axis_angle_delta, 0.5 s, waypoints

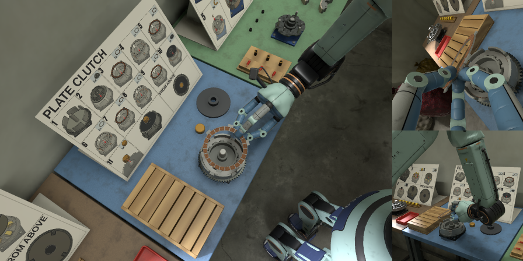R 371 111 142, 3 94 -33, 17 -33 -93, 0, tips 0 -9 147, 5 4 146, -6 4 146. Base. Camera 219 334 747, 34 -22 -91, -64 -77 -6

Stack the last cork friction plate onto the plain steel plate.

position: 0.0 -0.2 -3.3; rotation: 0.45 0.51 -0.73 15.6; gripper: 0.1; thumb: 0.0 1.4 -0.7; index: -1.5 -1.0 -1.1; middle: 1.5 -0.9 -1.1
base: 0.0 0.0 0.0
